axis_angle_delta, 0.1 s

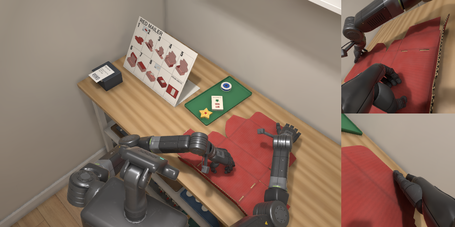R 773 -311 795, 21 -2 -98, 97 -9 21, 0, tips 64 96 80, 23 86 105, 5 84 111, -13 79 106, -32 69 91. L 476 -126 817, 0 -1 -100, -51 86 -1, 34, tips 17 -23 124, 21 -70 125, 4 -74 125, -12 -75 122, -28 -77 110. Base. Camera -206 -274 2045, 54 31 -78, 49 -87 -1

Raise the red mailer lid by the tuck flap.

right position: -0.3 0.2 -0.1; rotation: -0.07 -0.10 0.99 0.5; thumb: 0.0 0.1 -0.1; index: 0.1 -1.0 -0.1; middle: 0.0 0.0 0.0; ring: 0.0 0.0 0.0; little: 0.0 0.0 0.0
left position: 0.0 0.2 -1.1; rotation: 0.90 -0.13 0.42 0.5; gripper: 3.9; thumb: -0.2 0.3 0.1; index: 0.0 -0.4 0.1; middle: 0.0 0.0 0.0; ring: 0.0 0.0 0.0; little: 0.0 0.1 0.0
base: 0.0 0.0 0.0
